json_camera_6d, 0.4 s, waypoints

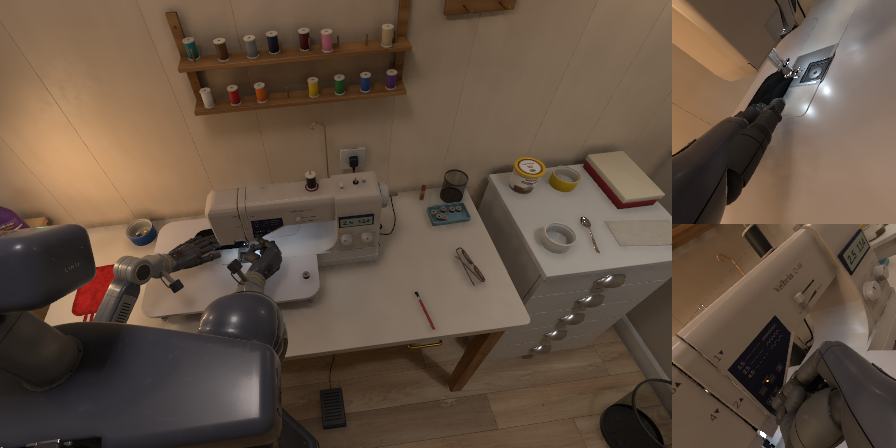R -222 48 1059, -45 -49 74, 88 -39 28, 0, tips 21 44 80, 17 48 125, 6 43 74, -10 40 66, -22 38 60. L -414 141 1142, 8 50 86, -54 75 -39, 29, tips 56 -104 74, 26 -144 97, 5 -153 102, -18 -145 98, -40 -123 85. Base. Camera 1749, -4 -64 -77
{"right": {"position": [-0.222, 0.048, 1.059], "rotation": [-0.151, -0.778, -0.610, 0.879, -0.389, 0.278], "gripper": 0.000, "thumb": [0.021, 0.044, 0.080], "index": [0.017, 0.048, 0.125], "middle": [0.006, 0.043, 0.074], "ring": [-0.010, 0.040, 0.066], "little": [-0.022, 0.038, 0.060]}, "left": {"position": [-0.414, 0.141, 1.142], "rotation": [0.839, 0.433, -0.328, -0.538, 0.747, -0.390], "gripper": 0.029, "thumb": [0.056, -0.104, 0.074], "index": [0.026, -0.144, 0.097], "middle": [0.005, -0.153, 0.102], "ring": [-0.018, -0.145, 0.098], "little": [-0.040, -0.123, 0.085]}, "base": [0.000, 0.000, 0.000]}

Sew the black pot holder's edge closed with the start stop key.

{"right": {"position": [-0.223, 0.042, 1.064], "rotation": [-0.151, -0.778, -0.610, 0.879, -0.388, 0.278], "gripper": 0.000, "thumb": [0.022, 0.044, 0.080], "index": [0.017, 0.048, 0.125], "middle": [0.006, 0.043, 0.074], "ring": [-0.010, 0.040, 0.067], "little": [-0.022, 0.039, 0.059]}, "left": {"position": [-0.414, 0.143, 1.144], "rotation": [0.844, 0.429, -0.323, -0.533, 0.744, -0.404], "gripper": 0.027, "thumb": [0.056, -0.104, 0.074], "index": [0.026, -0.143, 0.097], "middle": [0.003, -0.148, 0.108], "ring": [-0.018, -0.145, 0.098], "little": [-0.040, -0.122, 0.085]}, "base": [0.000, 0.000, 0.000]}
